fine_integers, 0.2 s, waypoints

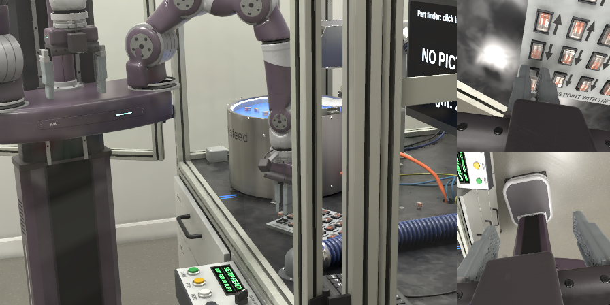R 337 -93 402, 0 0 -100, 0 -100 0, 94. L 312 407 45, -1 0 -100, 97 25 -1, 12. Base. Camera 1789 -535 673, -85 46 -27, 48 88 -4
33750,-9263,40202,31407,3,-18,9400,31234,40749,4486,-19160,-24866,113,1193,0,0,0

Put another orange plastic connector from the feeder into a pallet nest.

33736,-9287,40196,31414,2,-10,9400,31231,40804,4010,-19150,-24917,45,947,1,3,-5
